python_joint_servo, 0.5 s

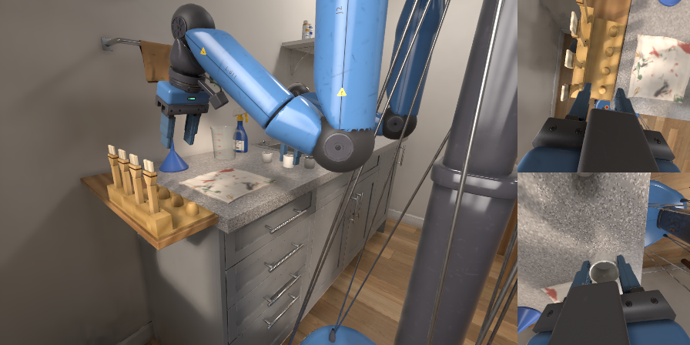R joints -9 -7 115 6 -106 101, 389 -144 972, 3 10 -99, -100 0 -3, 48. L joints 20 -11 141 8 -108 -16, 388 297 1102, 40 0 -92, 1 -100 0, 45. Torso joints 829. Base. Camera -110 573 1199, 64 -70 -31, -74 -68 1
right.servo_j([-0.161, -0.118, 2.013, 0.102, -1.848, 1.761])
right.gripper.move(0.048)
left.servo_j([0.354, -0.188, 2.463, 0.144, -1.888, -0.271])
left.gripper.move(0.045)
torso.move(0.829)
base.move(0.000, 0.000, 0.000)

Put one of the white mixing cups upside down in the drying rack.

right.servo_j([-0.056, -0.129, 2.022, 0.388, -1.734, 1.760])
right.gripper.move(0.044)
left.servo_j([0.161, -0.114, 2.343, 0.239, -1.892, -0.010])
left.gripper.move(0.056)
